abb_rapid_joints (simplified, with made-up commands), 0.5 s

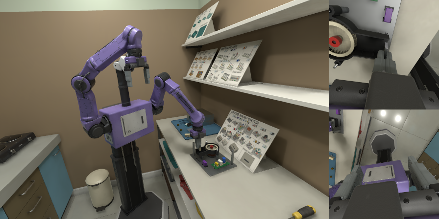R joints 169 8 52 60 59 -164 118, 351 -74 598, 0 0 -100, 0 -100 0, 94. L joints 150 -12 -9 114 36 -45 -34, 461 263 120, 1 0 -100, -40 -92 0, 4. Torso joints 785. Base. Camera 975 -497 682, -70 65 -30, 70 71 -8
T_ROB_R: MoveAbsJ [169.3,7.9,51.8,60.3,59.1,-164.0,117.8], v10, fine, tool0;
T_ROB_R: g_MoveTo 94.0;
T_ROB_L: MoveAbsJ [149.7,-12.0,-9.2,114.4,36.3,-45.0,-33.5], v10, fine, tool0;
T_ROB_L: g_MoveTo 3.7;
Set_torso [785.2];
Set_base [0.0,0.0,0.0];

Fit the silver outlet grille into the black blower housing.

T_ROB_L: MoveAbsJ [146.7,-11.3,-8.9,114.1,36.0,-41.5,-35.1], v40, fine, tool0;
T_ROB_L: g_MoveTo 0.4;
Set_base [0.0,-0.1,0.0];
